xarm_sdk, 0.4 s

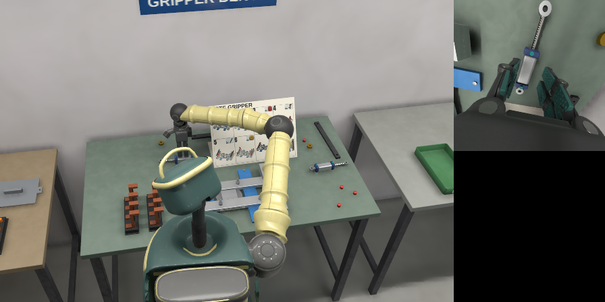R 813 51 71, 1 -1 -100, 100 4 1, 44. Base. Camera -804 12 1568, 73 -8 -68, -9 -100 2
arm.set_servo_cartesian([813.1, 50.6, 71.4, 179.7, 0.6, 92.3])
arm.set_gripper_position(337)
base.move(0.0, 0.0, 0.0)

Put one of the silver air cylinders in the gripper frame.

arm.set_servo_cartesian([807.4, 48.9, 43.1, 179.6, 0.6, 92.4])
